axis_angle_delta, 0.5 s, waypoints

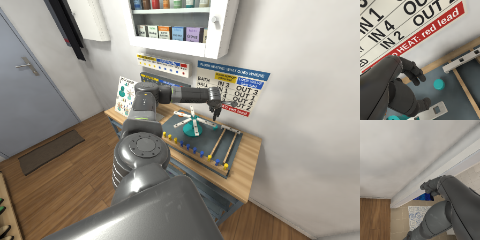R 539 -176 610, 0 0 -100, 100 0 0, 96, tips 15 -12 123, 21 106 124, 4 106 125, -13 107 122, -28 104 102. L 483 517 156, 2 -2 -100, -81 -59 0, 32, tips 15 -23 125, 24 -70 125, 6 -70 126, -10 -40 66, -21 -39 59. Base. Head 65 40. Camera 26 79 637, 32 69 -65, 90 -43 0

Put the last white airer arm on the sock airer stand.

right position: 0.2 0.0 -0.1; rotation: -0.15 -0.90 -0.40 0.2
left position: 11.6 -3.9 -8.0; rotation: 0.21 0.27 -0.94 5.2; gripper: 3.3; thumb: 0.0 0.1 0.0; index: 0.0 0.0 0.0; middle: 0.0 0.0 0.0; ring: 0.0 0.0 0.0; little: 0.1 0.0 0.0
base: 0.0 0.0 0.0
